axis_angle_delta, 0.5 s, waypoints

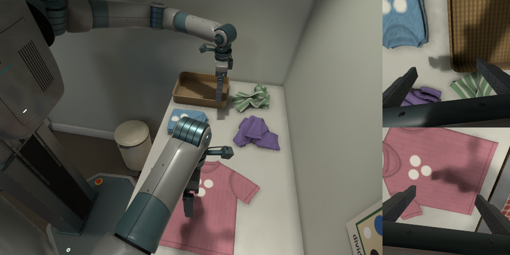R 572 -119 152, 0 0 -100, 0 -100 0, 128. L 637 404 132, 0 0 -100, 0 100 0, 128. Base. Camera 612 -420 772, -9 67 -74, 99 12 -1

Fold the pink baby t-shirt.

right position: -0.2 -0.1 0.1; rotation: 0.68 -0.73 -0.03 0.2
left position: -0.2 -0.1 0.2; rotation: 0.76 -0.65 -0.01 0.2
base: 1.4 1.9 -5.1
